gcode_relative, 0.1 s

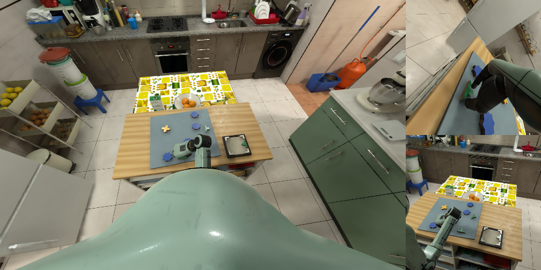R 469 122 38, 25 4 -97, -8 100 2, 19, tips 19 30 149, 20 82 150, 8 53 89, -13 49 80. Camera 100 -1 847, 54 -1 -84, -2 -100 0

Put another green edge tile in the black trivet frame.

G91 G1 X0.0 Y-0.1 Z-0.6
